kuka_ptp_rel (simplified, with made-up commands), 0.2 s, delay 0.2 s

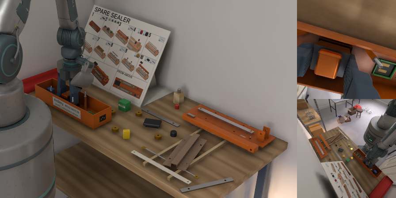R joints -30 44 124 1 12 -159, 404 218 39, 0 0 -100, 15 -99 0, 55. Torso joints 255. Base. Camera -418 -1144 895, 58 67 -47, 77 -64 4

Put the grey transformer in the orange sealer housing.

PTP_REL {A1 0.01, A2 0.12, A3 0.01, A4 0.01, A5 -0.14, A6 -0.02}
GRIP(45.5)
